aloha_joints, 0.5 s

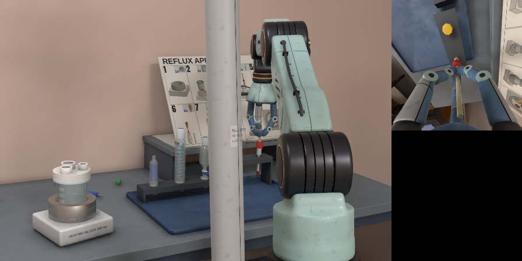R joints 27 46 49 3 79 17, 577 -295 1051, 0 0 -100, 71 -70 0, 1, tips 0 -7 146, 8 4 146, -9 5 146. Torso joints 289. Base. Camera -776 640 1403, 86 -46 -21, -46 -89 3
[0.476, 0.811, 0.847, 0.058, 1.376, 0.294, 0.01, 0.000, -0.007, 0.146, 0.008, 0.004, 0.146, -0.009, 0.005, 0.146, 0.289, 0.000, 0.000, 0.000]

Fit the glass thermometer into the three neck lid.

[0.478, 0.810, 0.813, 0.058, 1.411, 0.295, 0.00, 0.000, 0.003, 0.141, -0.005, -0.001, 0.139, 0.003, -0.002, 0.139, 0.289, 0.000, 0.000, 0.000]
